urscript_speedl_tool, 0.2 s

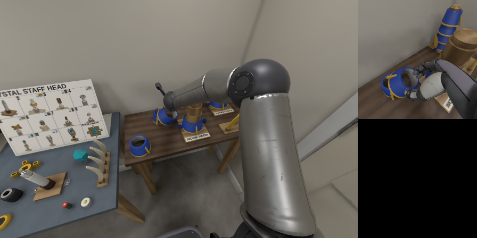R -54 445 516, -56 74 38, 74 24 63, 37, tips 13 15 104, 20 64 105, 5 65 105, -9 34 56. Base. Head -15 46. Camera 627, 0 72 69, 100 0 0

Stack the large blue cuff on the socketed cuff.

speedl(in_tool([-0.029, 0.032, 0.104, 0.03, -0.13, 0.11]), a=5)
rq_move(162)
set_thumb([0.000, 0.019, 0.000])
set_index([0.000, -0.005, 0.000])
set_middle([-0.004, -0.018, 0.000])
set_ring([0.003, 0.003, -0.001])
set_base([0.000, 0.000, 0.00])
set_head([0.00, 0.00])
